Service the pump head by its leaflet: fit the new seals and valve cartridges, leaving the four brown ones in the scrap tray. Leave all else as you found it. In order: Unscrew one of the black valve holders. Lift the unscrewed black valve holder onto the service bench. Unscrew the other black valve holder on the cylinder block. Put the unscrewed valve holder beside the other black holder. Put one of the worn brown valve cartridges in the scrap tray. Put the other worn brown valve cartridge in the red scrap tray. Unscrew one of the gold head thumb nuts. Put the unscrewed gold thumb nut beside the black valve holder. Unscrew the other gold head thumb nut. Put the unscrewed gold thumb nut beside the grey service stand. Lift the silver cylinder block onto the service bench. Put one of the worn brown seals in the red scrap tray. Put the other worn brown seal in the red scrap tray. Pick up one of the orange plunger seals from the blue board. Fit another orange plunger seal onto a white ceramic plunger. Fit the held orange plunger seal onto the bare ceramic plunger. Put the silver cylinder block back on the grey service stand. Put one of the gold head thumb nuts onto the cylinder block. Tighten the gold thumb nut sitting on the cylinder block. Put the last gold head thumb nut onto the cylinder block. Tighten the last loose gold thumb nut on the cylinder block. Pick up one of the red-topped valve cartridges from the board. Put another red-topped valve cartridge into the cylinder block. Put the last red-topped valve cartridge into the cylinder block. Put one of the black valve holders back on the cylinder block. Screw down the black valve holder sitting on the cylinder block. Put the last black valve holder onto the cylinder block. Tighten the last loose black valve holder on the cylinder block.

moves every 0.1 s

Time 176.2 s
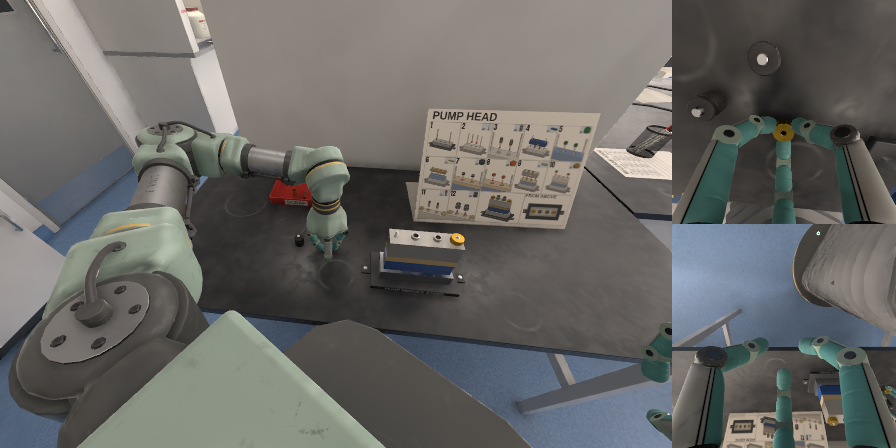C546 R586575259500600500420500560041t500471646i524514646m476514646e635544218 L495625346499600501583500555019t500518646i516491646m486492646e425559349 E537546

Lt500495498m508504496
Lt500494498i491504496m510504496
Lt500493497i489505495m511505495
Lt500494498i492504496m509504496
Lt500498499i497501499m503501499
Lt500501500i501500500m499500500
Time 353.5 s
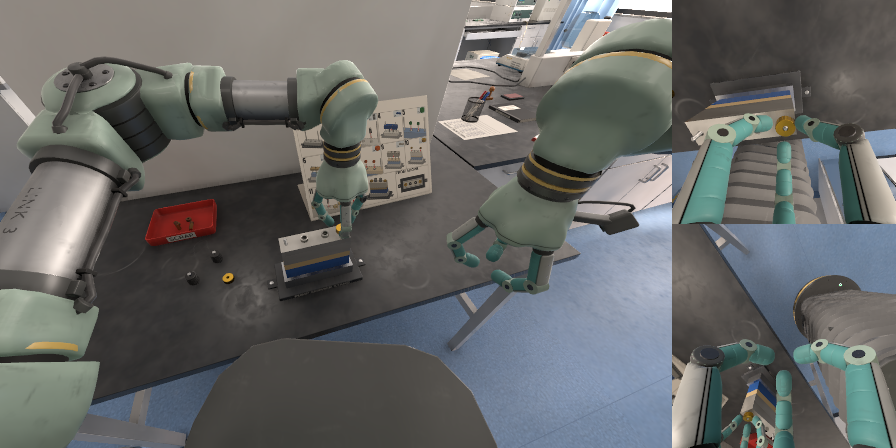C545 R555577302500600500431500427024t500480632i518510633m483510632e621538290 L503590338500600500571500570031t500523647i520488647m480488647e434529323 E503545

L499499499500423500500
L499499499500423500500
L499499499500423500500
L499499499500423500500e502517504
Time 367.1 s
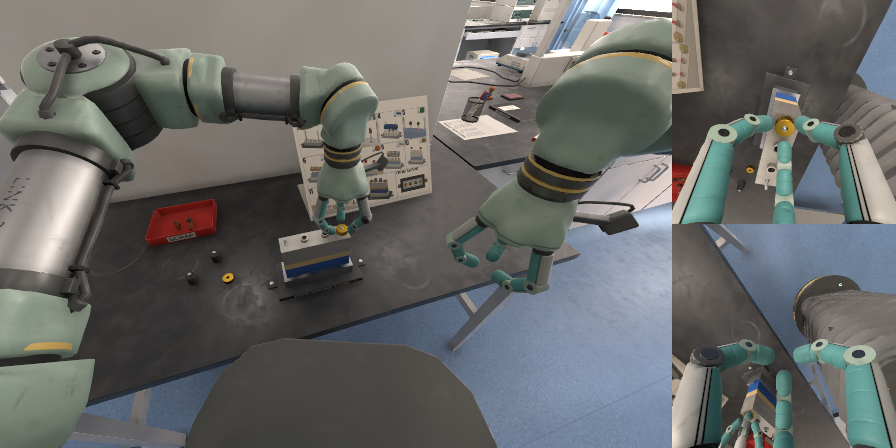C545 R555577302500600500431500427024t500480632i518510633m483510632e621538290 L503591338501600500592500462029t500522646i520488647m480489646e435524321 E503545

L499499498500421500500m500499500
L499499498500421500500
L499499499500421500500
L499499499500421500500e500513504
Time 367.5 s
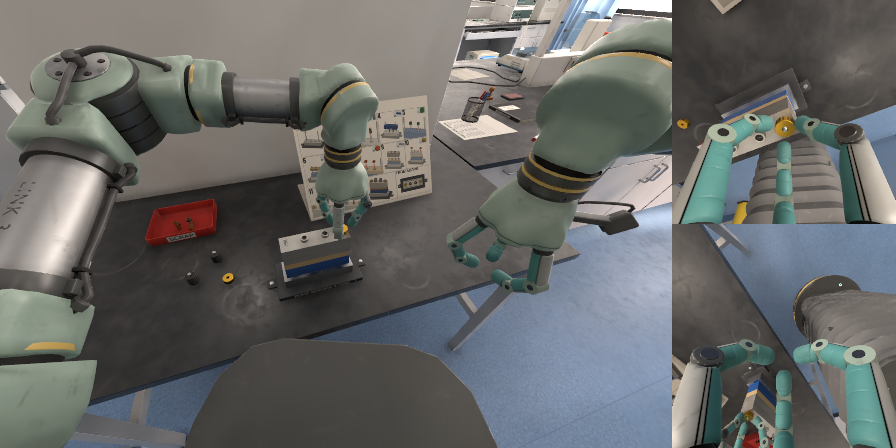C545 R555577302500600500431500427024t500480632i518510633m483510632e621538290 L503591338500600501588500547030t500523646i520489646m480488647e434526322 E503545

L499499498500421500500
L499499499500421500500
L499498499500421500500
L499499499500421500500
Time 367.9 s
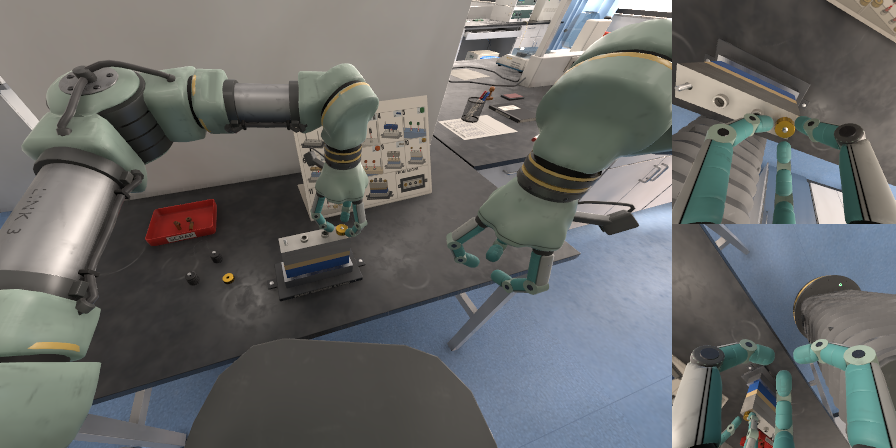C545 R555577302500600500431500427024t500480632i518510633m483510632e621538290 L503591338500600500521500598030t500523646i520489646m480488647e434530323 E503545

L499498499500421500500
L499499499500421500500
L499499499500421500500
L499501499500421500500
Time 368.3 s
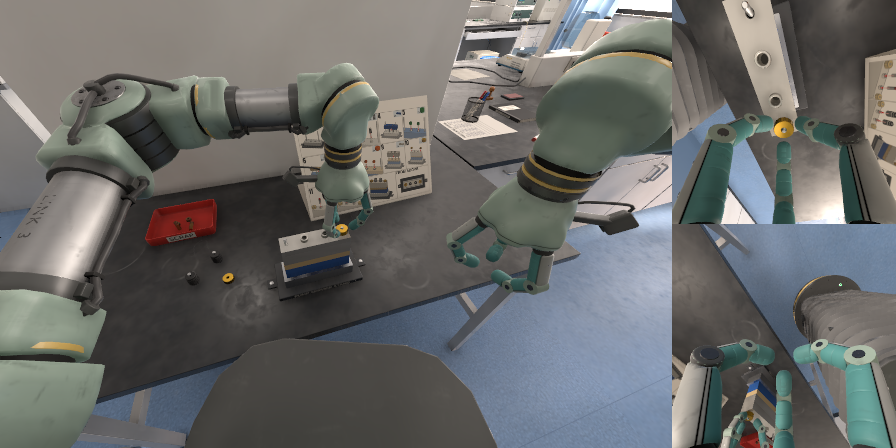C545 R555577302500600500431500427024t500480632i518510633m483510632e621538290 L503591338500600500438500578030t500523646i520489646m480488647e434534324 E503545

L499503499500421500500e503523505
L499505499500421500500
L499506498500425500500
L499504498500446500500
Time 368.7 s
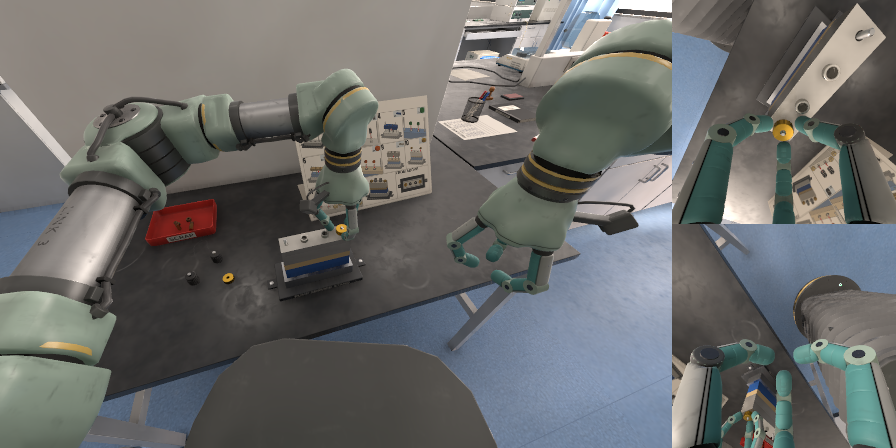C545 R555577302500600500431500427024t500480632i518510633m483510632e621538290 L503592338500600499400500505030t500523646i520489646m480488647e434541325 E503545

L499502498500469500500
hold
Lt500502501
hold
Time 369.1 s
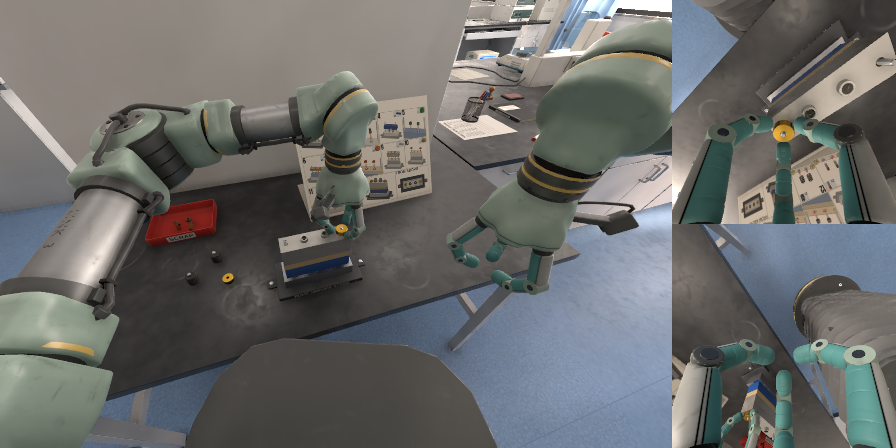C545 R555577302500600500431500427024t500480632i518510633m483510632e621538290 L503593338500600499401500487029t500521646i520489646m480488646e434543325 E503545

hold
L499499499500502500500t500497501i496502500m503503500
L499499499500504500500
L499499499500506500500t500496500m504503500
L499499499500509500500t500495500i496502500m504502500
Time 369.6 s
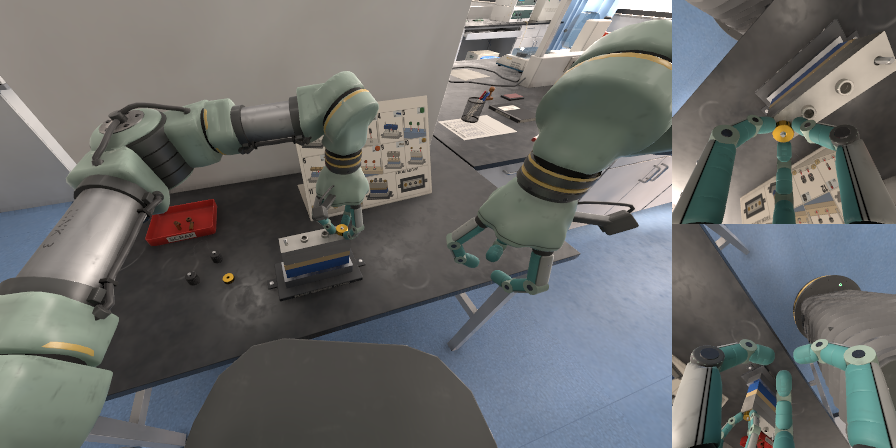C545 R555577302500600500431500427024t500480632i518510633m483510632e621538290 L503593338500600499400500490023t500519647i517490646m483490647e434543325 E503545

L499499499500519500500t500495500i496502500m500499500
L499499499500533500500t500499499i499501499m502500499
L499500499500550500500t500496497i495504497m507503497
L499500499500564500500t500492495i491506494m512506494
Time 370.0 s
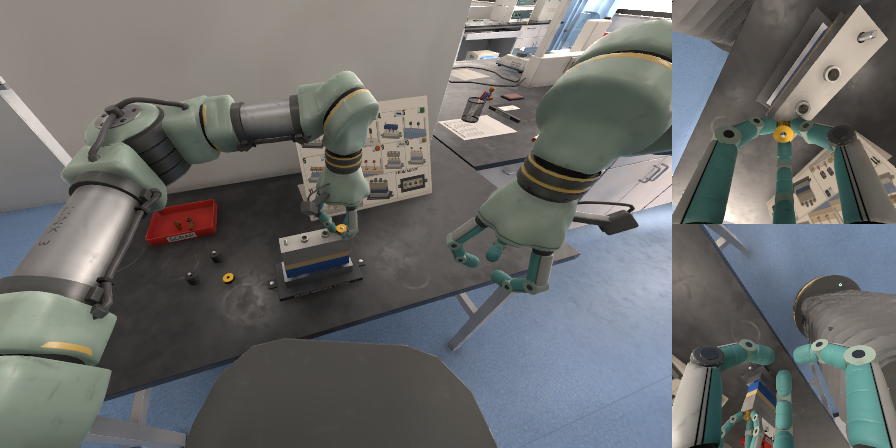C545 R555577302500600500431500427024t500480632i518510633m483510632e621538290 L503593338499600499402499521021t500518647i515490646m483491646e434541325 E503545

L500499499500572500500t500490495i489507494m514507493
L499499498500576499500t500491496m513505494
L499499498500578499500
L499499498500578500500
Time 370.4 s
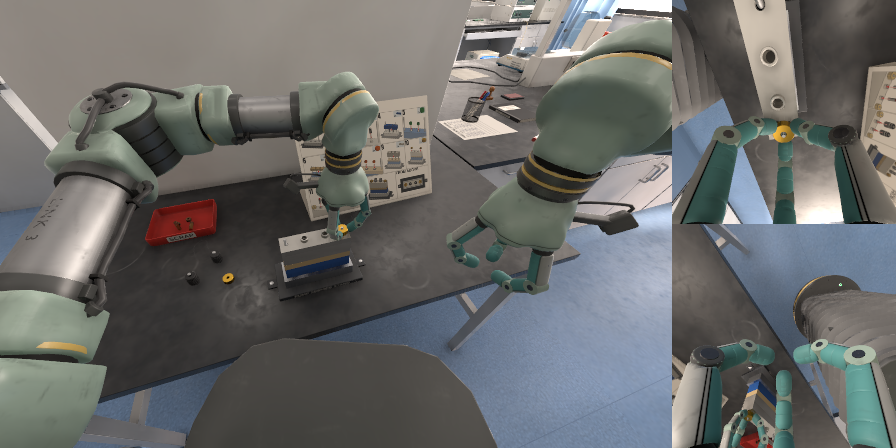C545 R555577302500600500431500427024t500480632i518510633m483510632e621538290 L503593338499600500448500585019t500517646i514491646m483492646e434536324 E503545

L499499499500578500500m513504494
L499499499500578500500
L499499499500578500500
L499499499500579500500
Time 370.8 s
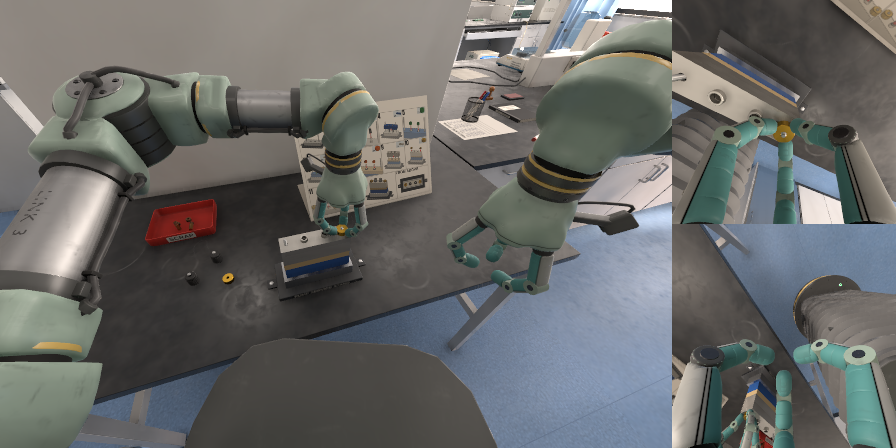C545 R555577302500600500431500427024t500480632i518510633m483510632e621538290 L503593338499600501531500595019t500517646i514491646m483493646e434531323 E503545

L498499498500579500500i490508495m514503495
L498499498500578500500
L498500499500578500500
L498500499500578500500
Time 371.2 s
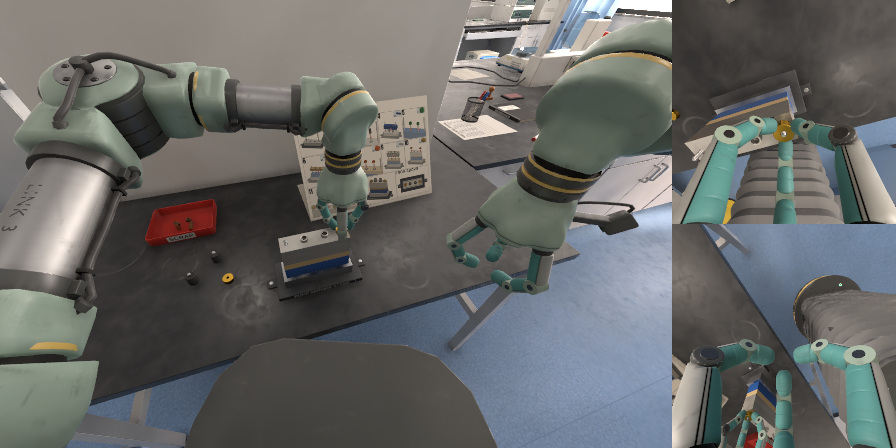C545 R555577302500600500431500427024t500480632i518510633m483510632e621538290 L503593338500600501593500537019t500517646i515491646m484493646e434527322 E503545

L498500499500578500500
L498500499500579500500i491509494m514500494
L498500499500579500500
L499500499500579500500t500492497i492507495m510503495
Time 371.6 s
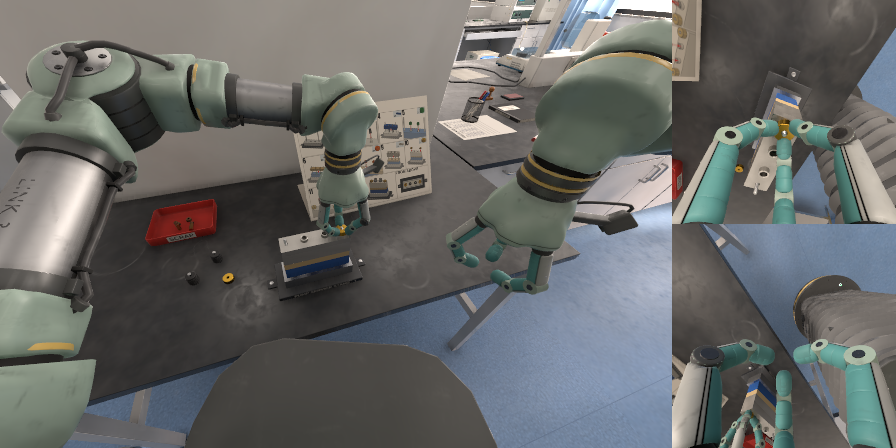C545 R555577302500600500431500427024t500480632i518510633m483510632e621538290 L503593338500600500593500463013t500515645i512492645m488493645e435524321 E503545

L499500499500578500500i491505495m506507496
L499499499500578500500m505508497
L498500499500578500500
L498500499500579500500i493508496m509503496
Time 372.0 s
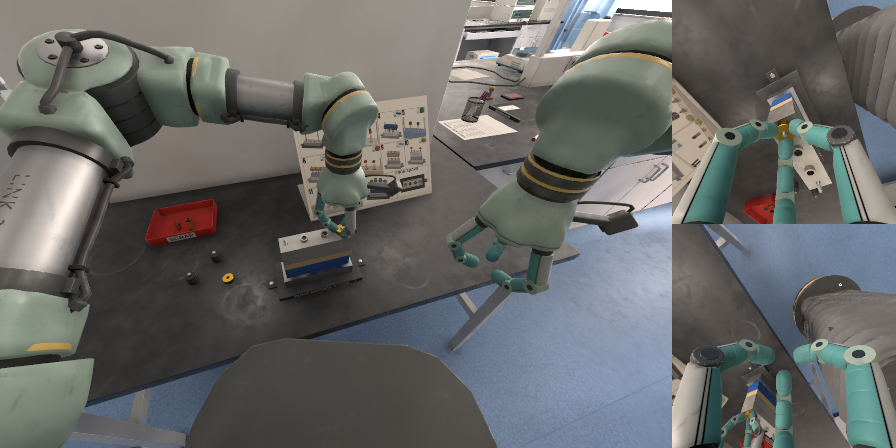C545 R555577302500600500431500427024t500480632i518510633m483510632e621538290 L503593338500600500522500402014t500515646i510490644m486495645e435522320 E503545

L498500498500579500500
L499499499500575500500m512498496
L499499499500554500500m510501496
L500499499500531500500
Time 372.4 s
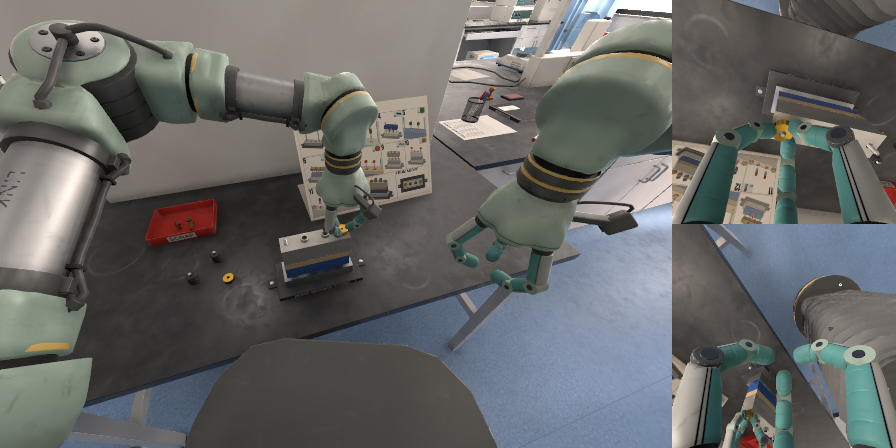C545 R555577302500600500431500427024t500480632i518510633m483510632e621538290 L503593338500600500444500417014t500514645i511488645m485498645e436521320 E503545

hold
hold
hold
hold
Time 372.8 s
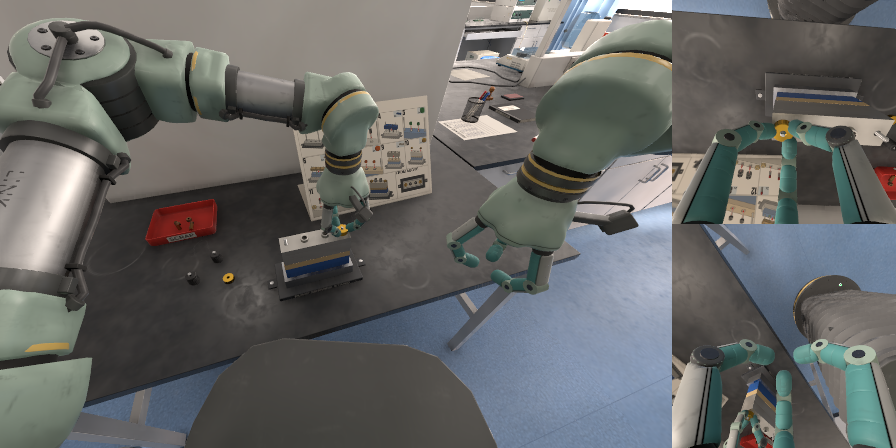C545 R555577302500600500431500427024t500480632i518510633m483510632e621538290 L503593338500600500436500423014t500514645i510487645m485499645e436520320 E503545

Lt500495497i494507496m508501496
Lt500503499i502503499m500496499
Lt500512501i510498501m492491502
L499499499t500514501i513496501m489490502
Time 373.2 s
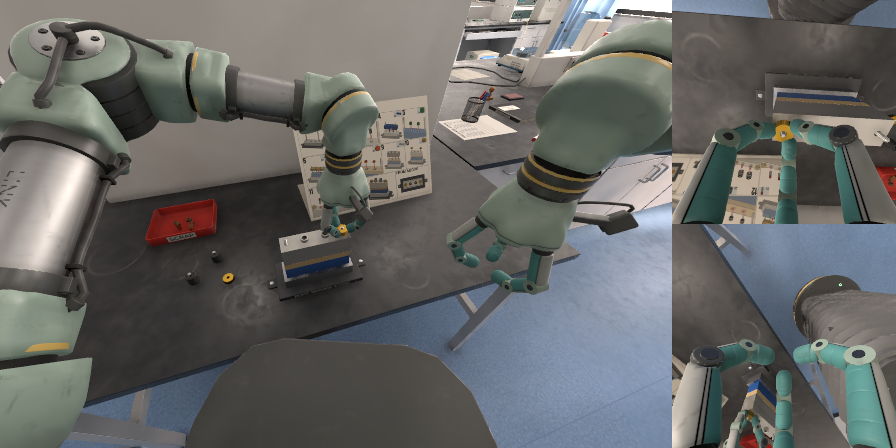C545 R555577302500600500431500427024t500480632i518510633m483510632e621538290 L503593338500600500436500423019t500518645i513488645m483497644e436520320 E503545

Lt500512502i513497502m491488503
Lt500507501i508499501m495493501
hold
Lt500501500i501500500
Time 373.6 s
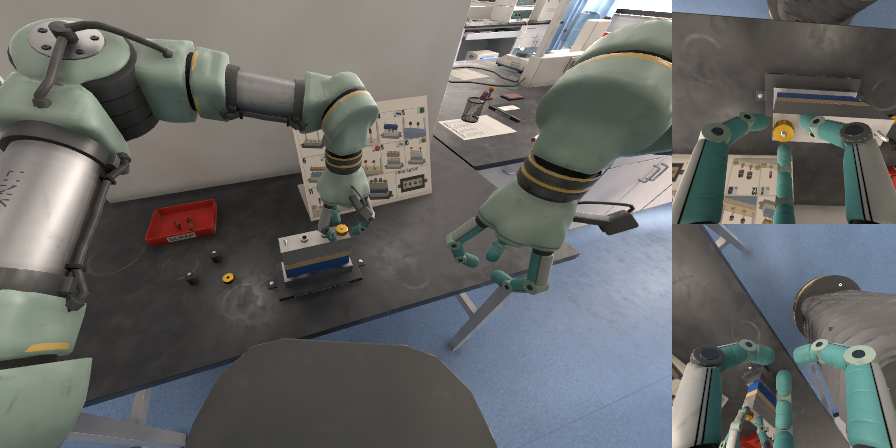C545 R555577302500600500431500427024t500480632i518510633m483510632e621538290 L503593338500600500436500423042t500529646i525486647m475486647e436520320 E503545

L499496499500499500500
L500488500500497500500
L494480499500487500500t500499500
L483473497500472500500
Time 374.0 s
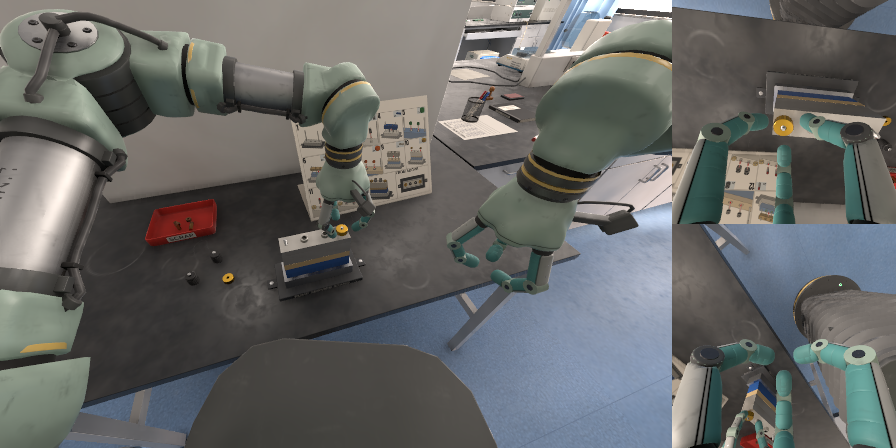C545 R555577302500600500431500427024t500480632i518510633m483510632e621538290 L502590338500600499441499419042t500529646i525485647m475486647e436519319 E503545

L465474494500457500500e466491490
L446480491500444499500
L431487489500437499500
L423491488500433500500
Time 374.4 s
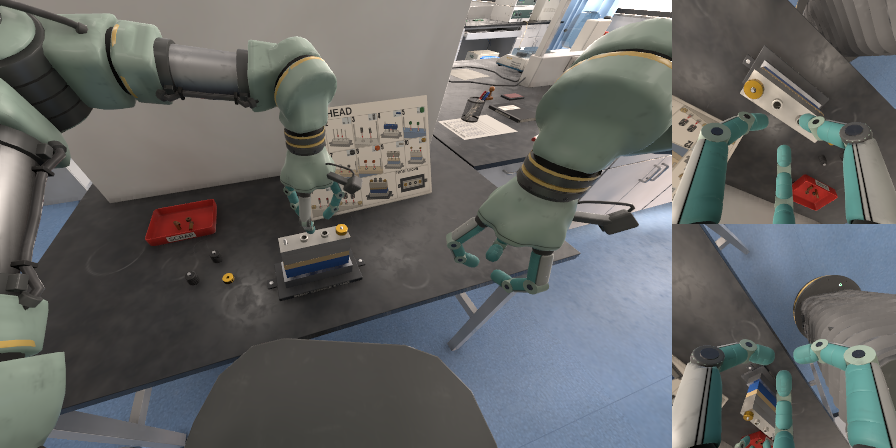C545 R555577302500600500431500427024t500480632i518510633m483510632e621538290 L489584336501600500489500401041t500528646i525485647m475486647e421516315 E503545

L420493487500431500500
L421494487500430501500
L423496487500430500500
L424498488499430500500
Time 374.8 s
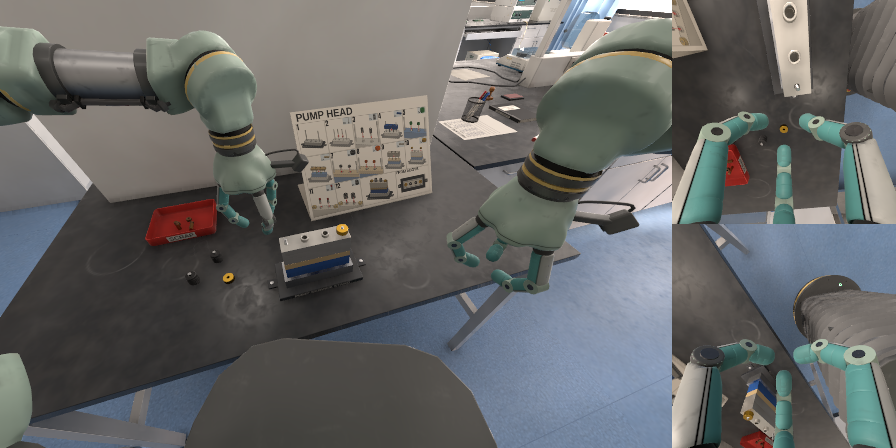C545 R555576302500600500431500427024t500480632i518510633m483510632e621538290 L460582332501600501569500427041t500528646i525485647m475486647e399518305 E503545

L429505489499430500500
L436513490499430501500
L448525491499430501500
L461537493500430501500
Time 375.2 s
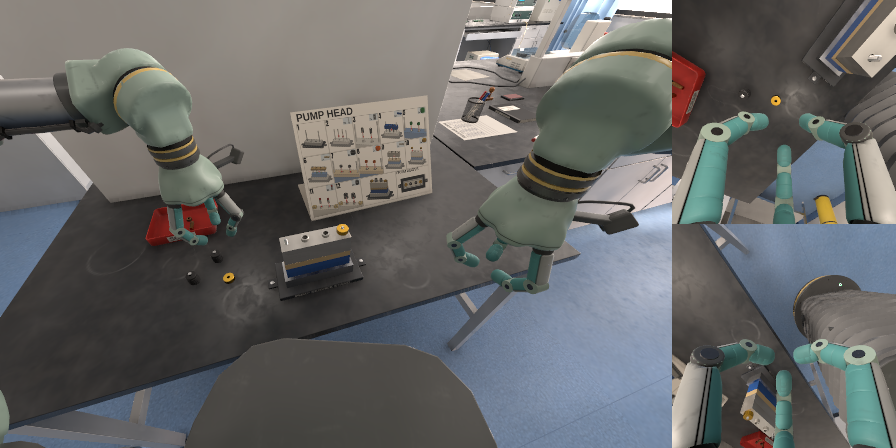C545 R556576302500600500431500427024t500480632i518510633m483510632e622538290 L442585330501600500599499487041t500528646i525485647m475486647e382524293 E503545

L474548495500432501500
L486557498500435501500
L493561499500440500500
L498563499500443500500e498536508
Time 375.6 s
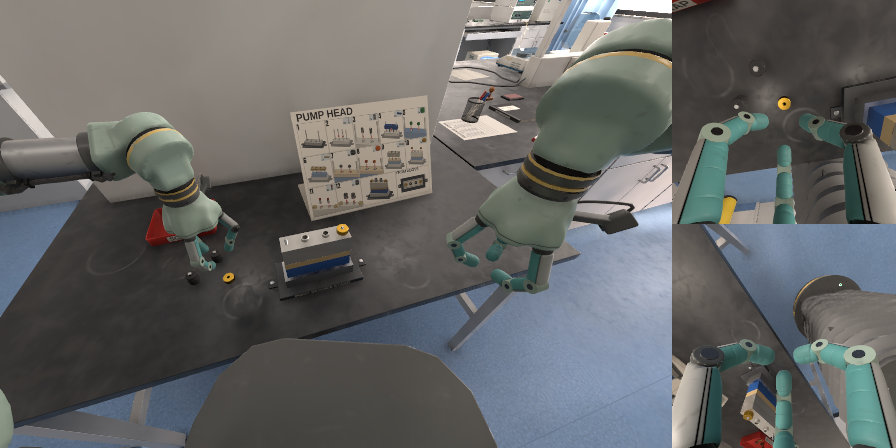C545 R556577302500600500431500427024t500480632i518510633m483510632e621538290 L435605329500600500578500563041t500528646i525485647m475486647e376537292 E503545

L500557498501450500500
L501547498501460500500
L501532498501472500500
L501517498500484500500
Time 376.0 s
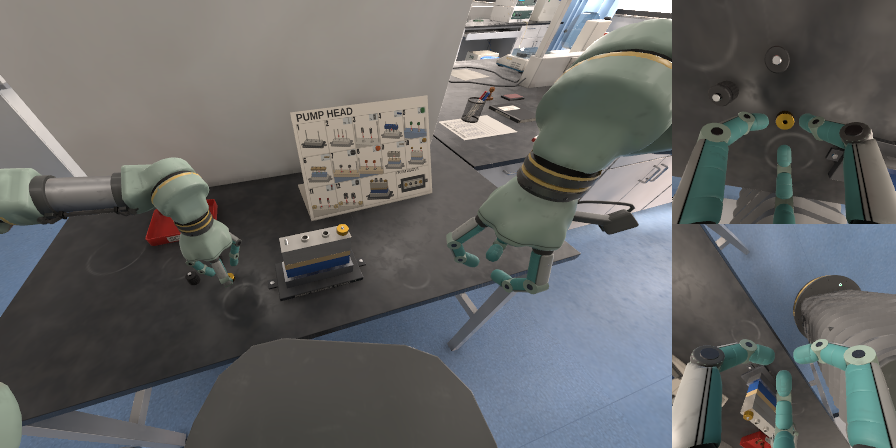C545 R556577302500600500431500427024t500480632i518510633m483510632e621538290 L435620329500600500544500590041t500528646i525485647m475486647e376546293 E503545

hold
L500501499
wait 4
L501499499
hold
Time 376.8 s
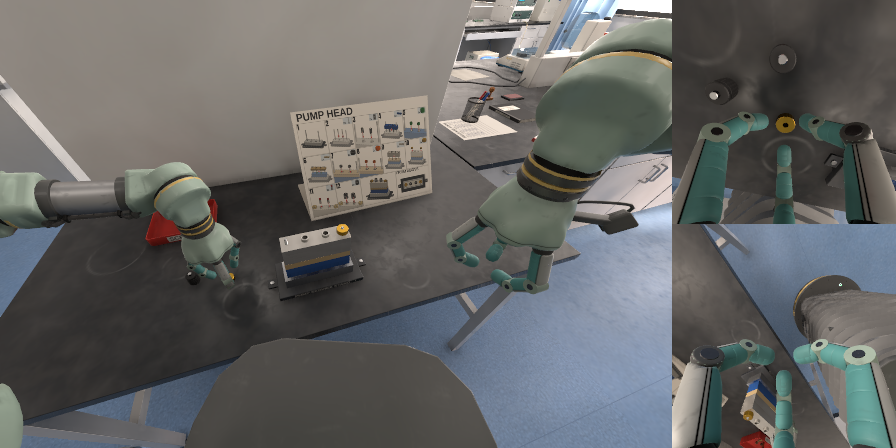C545 R556577302500600500431500427024t500480632i518510633m483510632e621538290 L435622329500600500541500591041t500528646i525485647m475486647e376547294 E503545

L502499499
hold
hold
hold
L500501500
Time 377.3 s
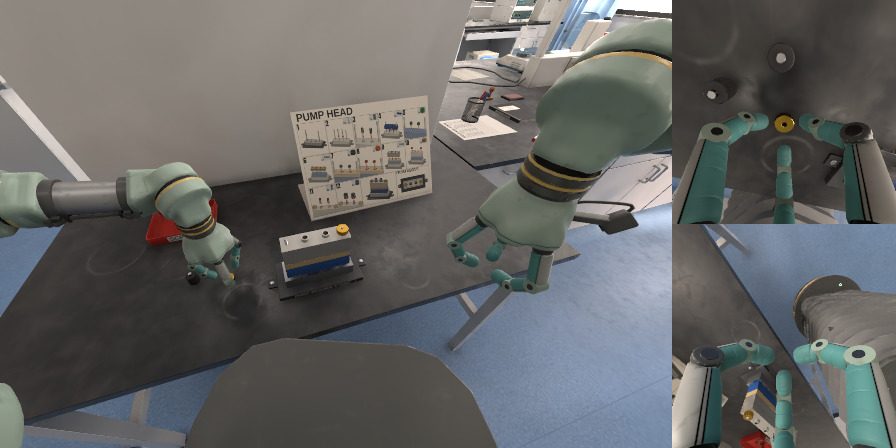C545 R556577302500600500431500427024t500480632i518510633m483510632e621538290 L436622329500600500541500591041t500528646i525485647m475486647e376547294 E503545

L500503500
L500507500
L500509499
L500509499
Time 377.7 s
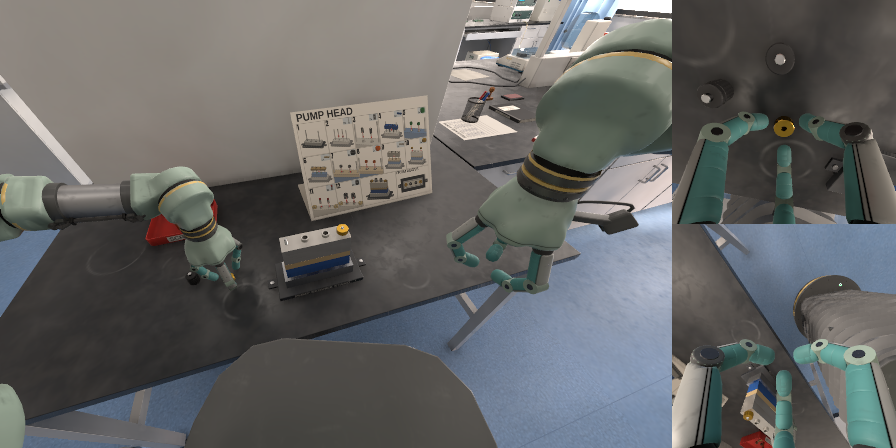C545 R556577302500600500431500427024t500480632i518510633m483510632e621538290 L436624329500600500541500591041t500528646i525485647m475486647e376548294 E503545

L500507498
hold
hold
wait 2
Lt500496500i496503500m504502500
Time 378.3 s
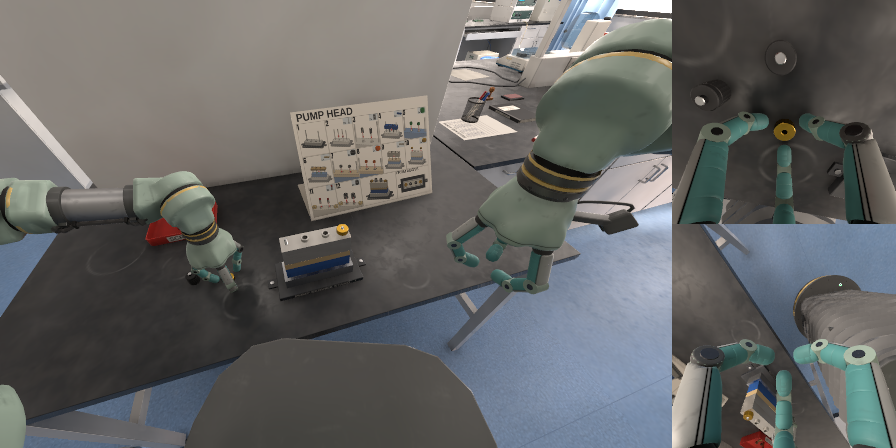C545 R556577302500600500431500427024t500480632i518510633m483510632e621538290 L436626329500600500541500591041t500528646i525485646m475486647e376550295 E503545

hold
Lt500496500m504502500
Lt500496500i496502500m505502500
Lt500496500i496502500m504502500
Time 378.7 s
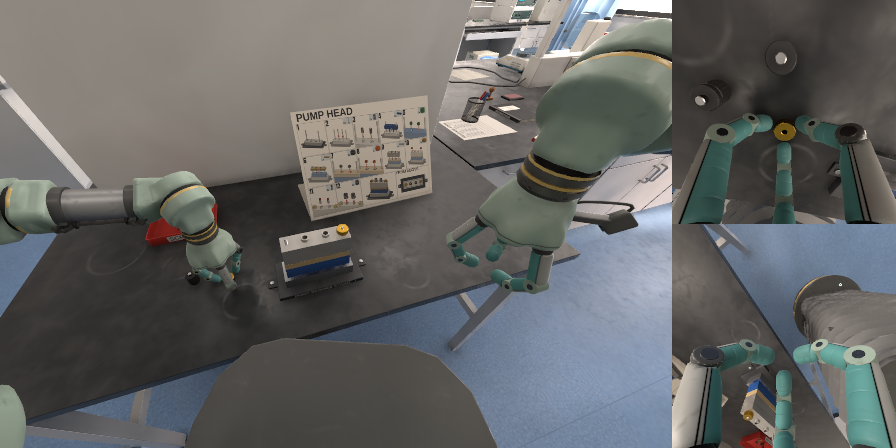C545 R556577302500600500431500427024t500480632i518510633m483510632e621538290 L436626329500600500541500591031t500523646i520488647m480488647e376550295 E503545

Lt500496500i496502500m504502500
Lt500496500i496502500m504503500
Lt500496500i496502500m504503500
Lt500496500i496503500m504503500
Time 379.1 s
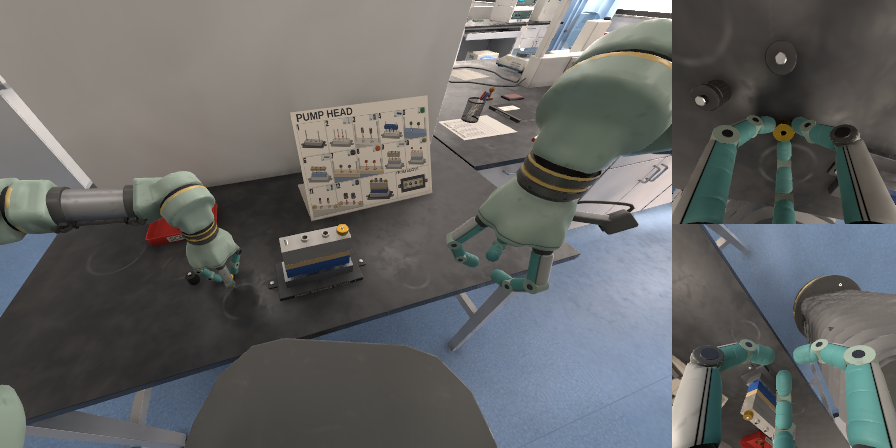C545 R556577302500600500431500427024t500480632i518510633m483510632e621538290 L436626329500600500541500591022t500519647i517490647m484491647e376550295 E503545

Lt500500501i498501500m505503500
Lt500498499i496502498m504502498
Lt500494497i492504496m508504496
Lt500490495i488507493m511506493
Lt500491496i489506494
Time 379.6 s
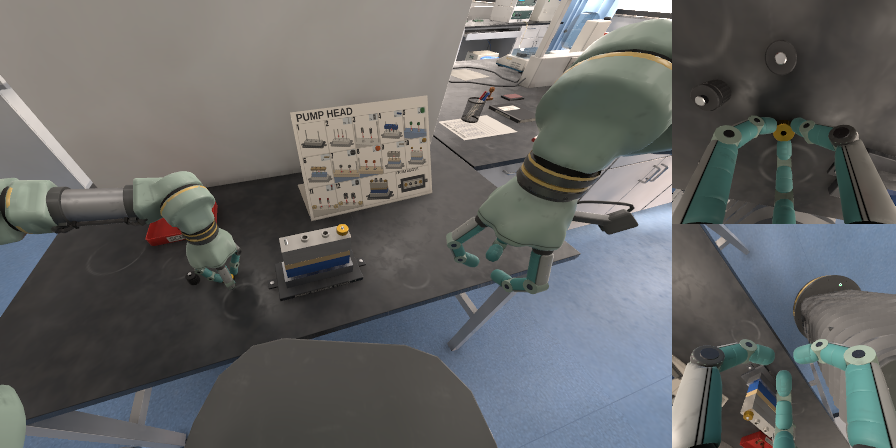C545 R556577302500600500431500427024t500480632i518510633m483510632e621538290 L436626329500600500541500591019t500518646i515491646m485492646e376550294 E503545

hold
L501499499
L501498499
L501491499500498500500
L500482499500494500500
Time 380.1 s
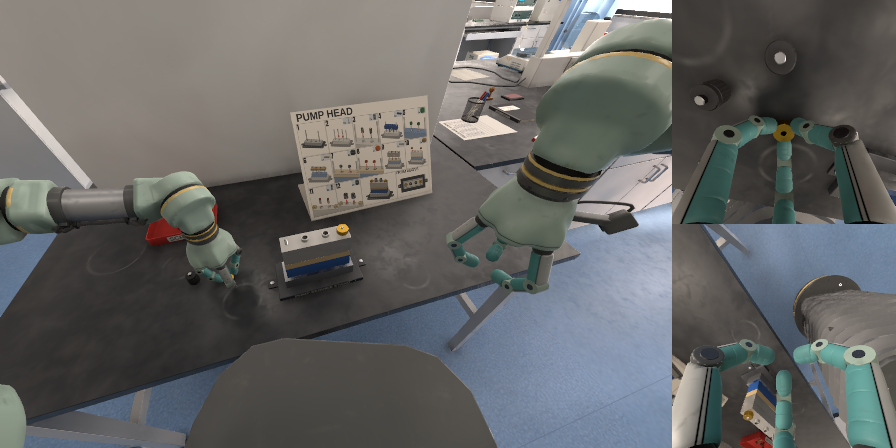C545 R556577302500600500431500427024t500480632i518510633m483510632e621538290 L436625329500600500540500592019t500517646i515491646m485491646e377549295 E503545

L500467499500480500500
L502455499500465500500
L507446499500450500500
L514442499500440500500
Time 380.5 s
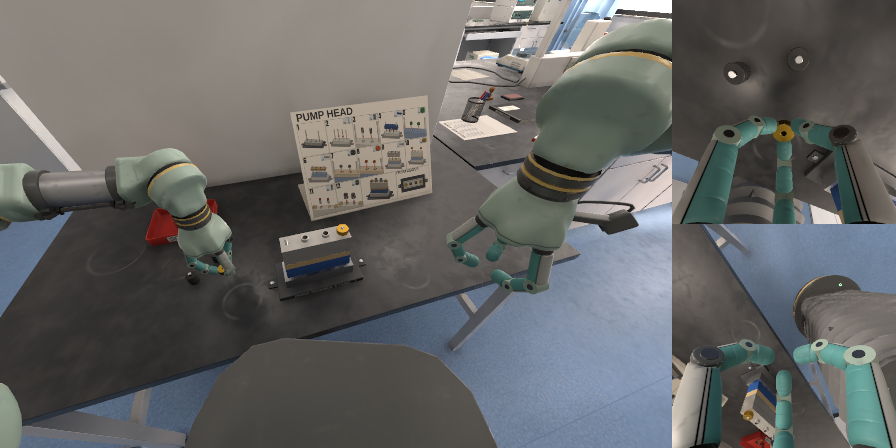C545 R556577302500600500431500427024t500480632i518510633m483510632e621538290 L436616329500600500517500598019t500517646i515491646m485492646e376545293 E503545

L528446499500434500500
L540451499500432501500e529480527
L552457498499431500500
L558460499500431500500
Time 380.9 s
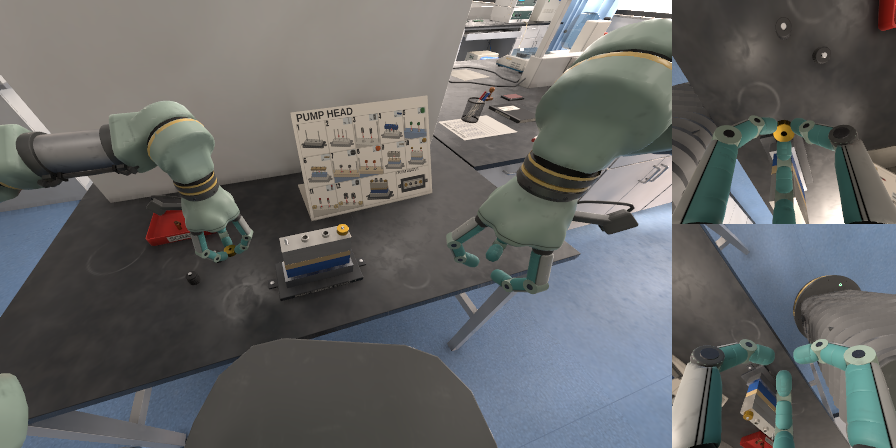C545 R556577302500600500431500427024t500480632i518510633m483510632e622538290 L447597329499600500440500580019t500517646i515491646m485491646e383539300 E503545

L561462499500431500500
L561465499500431500500
L556471499500433500500
L549480499500437499500
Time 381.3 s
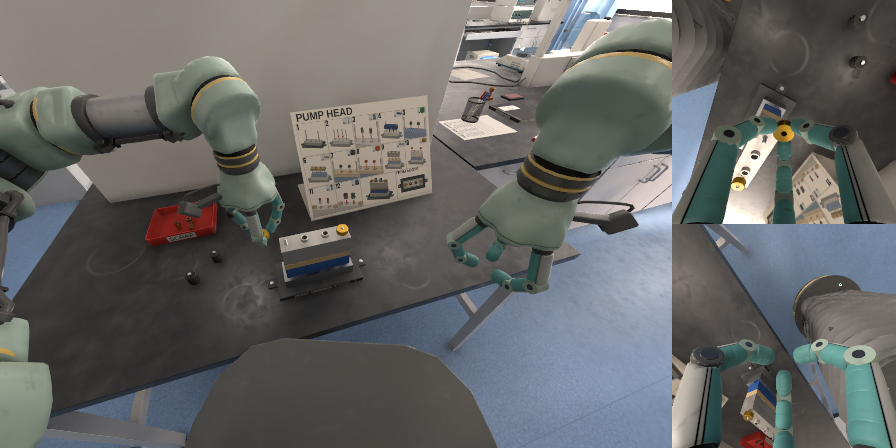C545 R555577302500600500431500427024t500480632i518510633m483510632e621538290 L466586329499600500401499517019t500517646i515491646m485491646e399535312 E503545

L533495499500450499500
L518508499500464499500
L506512499500479500500
hold
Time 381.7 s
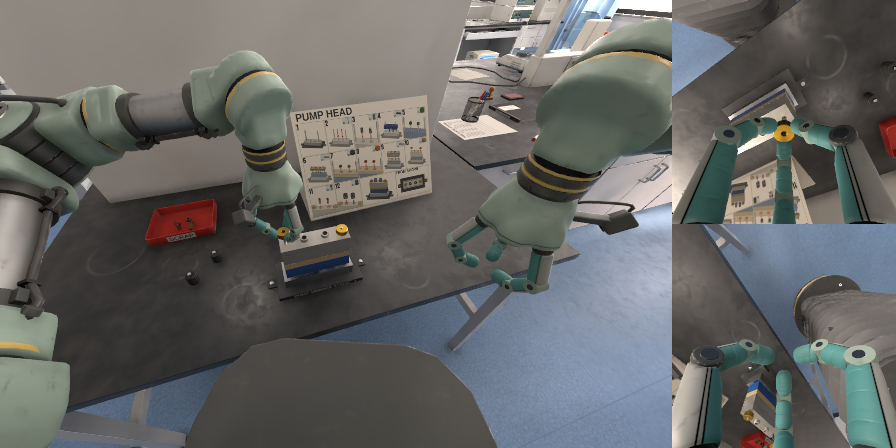C545 R555577302500600500431500427024t500480632i518510633m483510632e621538290 L475586329500600499405499470019t500517646i515491646m485491646e407538316 E503545

hold
hold
hold
L499501500i490505495m510507495
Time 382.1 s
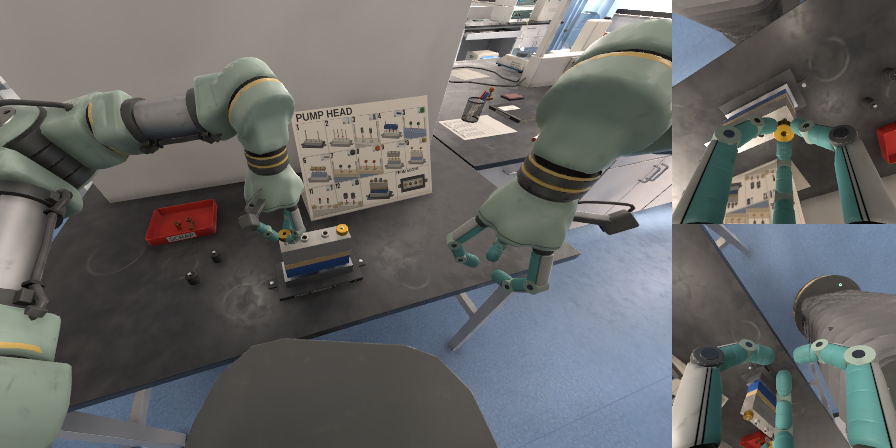C545 R555577302500600500431500427024t500480632i518510633m483510632e621538290 L475587329500600499406499467019t500517646i515491646m485491646e407539317 E503545

L498502500
L498503500
L498503500
hold
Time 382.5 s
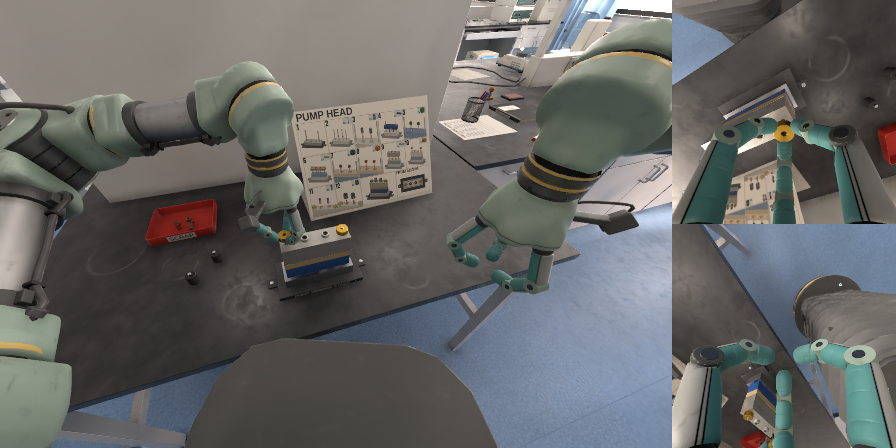C545 R555577302500600500431500427024t500480632i518510633m483510632e621538290 L474589330500600499406499467019t500517646i515491646m485492646e407539317 E503545

hold
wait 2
L500500499
hold
L501502499
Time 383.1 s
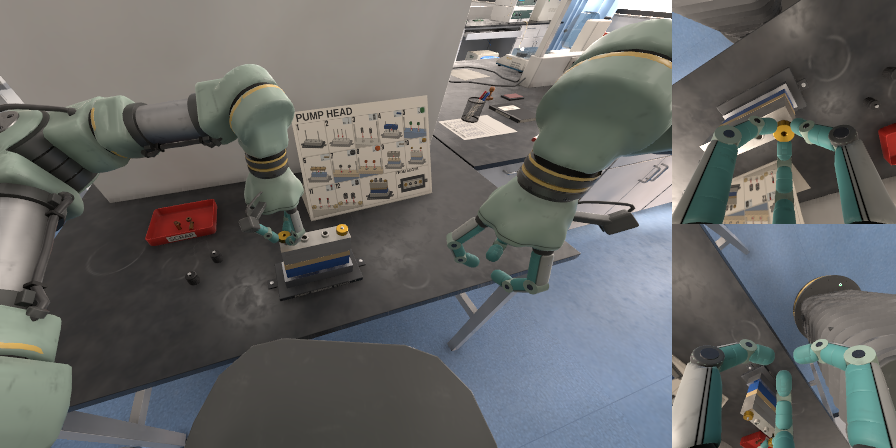C545 R555577302500600500431500427024t500480632i518510633m483510632e621538290 L474589330500600499406499467019t500517646i515491646m485492646e406540317 E503545

L500503499
L500505498
L499506498
L499506498
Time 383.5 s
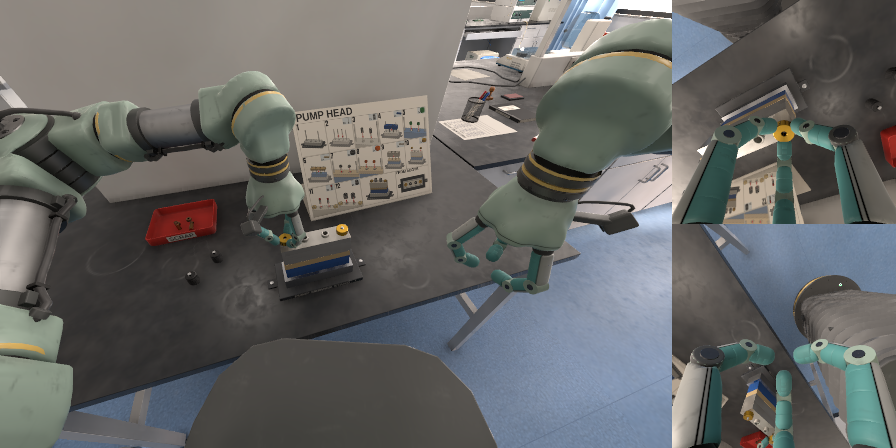C545 R555577302500600500431500427024t500480632i518510633m483510632e621538290 L474591329500600499406499467019t500517646i515491646m485492646e406541317 E503545

L499505499
L500503499
hold
hold
L500500499500502499500i491504496
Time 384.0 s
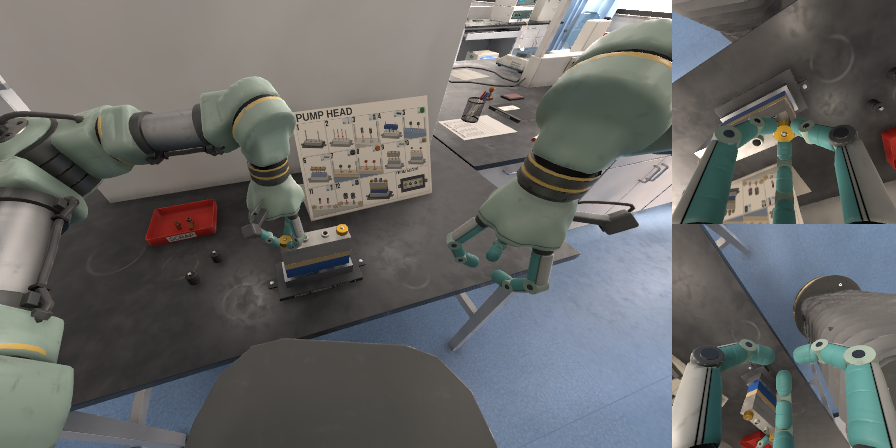C545 R555577302500600500431500427024t500480632i518510633m483510632e621538290 L474592330500600500406499467019t500517646i515491646m484492646e406542317 E503545

L500500499500504499500
L499500499500506500500
L499500498500508500500
L500500498500518500500
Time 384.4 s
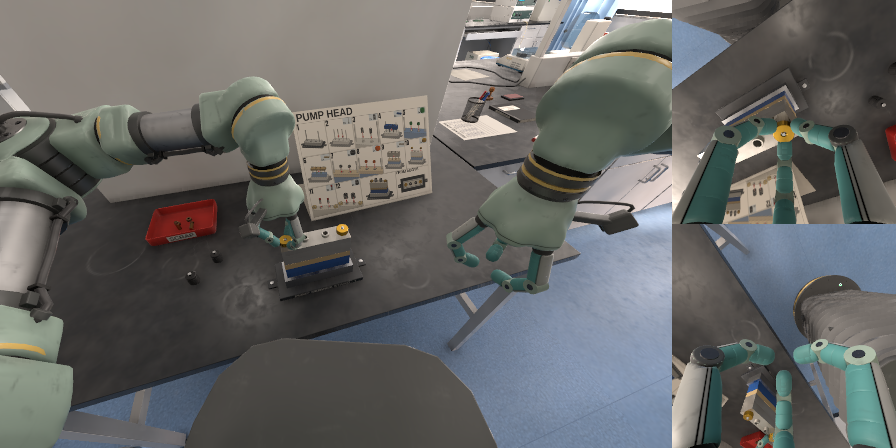C545 R555577302500600500431500427024t500480632i518510633m483510632e621538290 L474592329500600500404500472019t500517646i515491646m484492646e406542317 E503545

L500500499500531500500
L500500499500548500500
L500500499500561500500
L500500499500569500500
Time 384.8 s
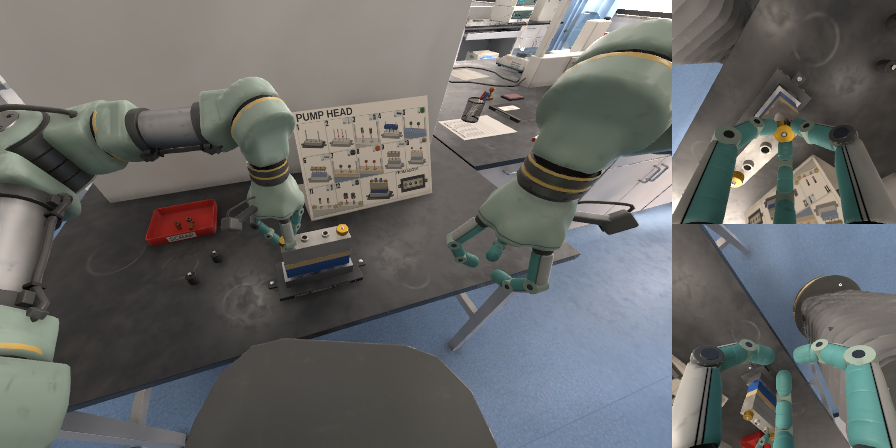C545 R555577302500600500431500427024t500480632i518510633m483510632e621538290 L475592329500600500401500516019t500518646i514491646m484493646e406539316 E503545

L500499499500573500500i492506496m512504494
L500500499500574500500
L500500499500575500500
L500500498500575500500
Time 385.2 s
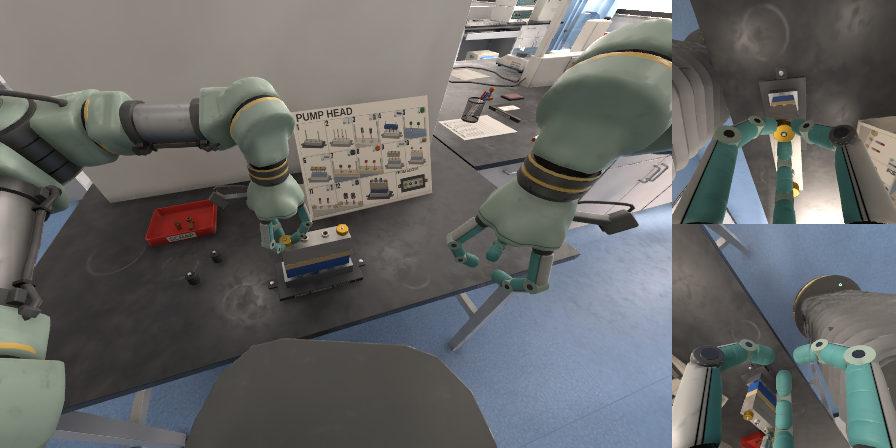C545 R555577302500600500431500427024t500480632i518510633m483510632e621538290 L474592330500600500443500582019t500518646i515491646m485492646e406535315 E503545

L500500498500575500500
L500500498500574500500
L500500498500574500500
L500500498500574500500
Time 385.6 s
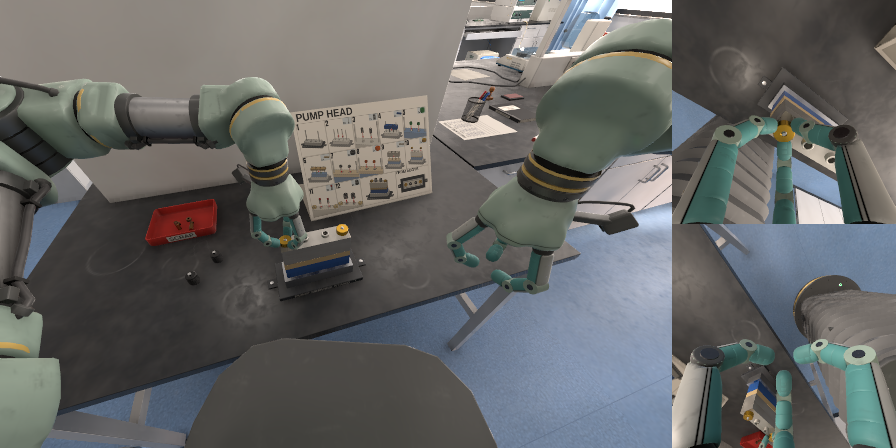C545 R555577302500600500431500427024t500480632i518510633m483510632e621538290 L475592329500600500522500597019t500518646i515492646m485492646e406531314 E503545

L500499498500574500500t500491496m510505495
L500500498500574500500
L500500498500574500500
L500500499500575500500
